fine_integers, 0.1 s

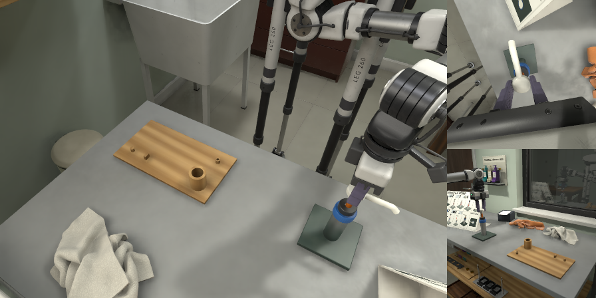R 631 311 190, 0 0 -100, 99 12 0, 34. Base. Camera 1050 299 678, -54 -39 -75, -59 80 1
63123,31121,19046,20833,23493,30,3390,0,0,0

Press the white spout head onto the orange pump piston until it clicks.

63134,31122,19024,20834,23493,30,0,-5,5,0
